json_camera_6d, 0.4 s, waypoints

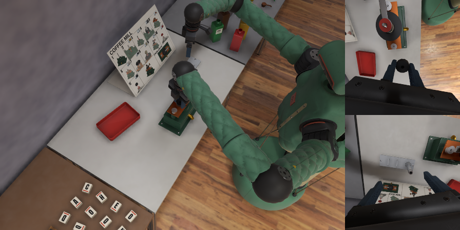R 87 -347 1530, -4 51 86, -15 85 -51, 110. L 32 -55 1322, -5 51 86, 65 67 -36, 33. Camera 1384, 4 -51 -86
{"right": {"position": [0.087, -0.347, 1.530], "rotation": [0.988, 0.150, -0.040, -0.149, 0.849, -0.507], "gripper": 0.110}, "left": {"position": [0.032, -0.055, 1.322], "rotation": [0.756, -0.546, 0.360, 0.653, 0.668, -0.358], "gripper": 0.033}}

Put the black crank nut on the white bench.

{"right": {"position": [0.086, -0.347, 1.530], "rotation": [0.988, 0.150, -0.039, -0.149, 0.849, -0.507], "gripper": 0.110}, "left": {"position": [0.022, 0.016, 1.329], "rotation": [0.974, -0.173, 0.149, 0.225, 0.843, -0.488], "gripper": 0.023}}
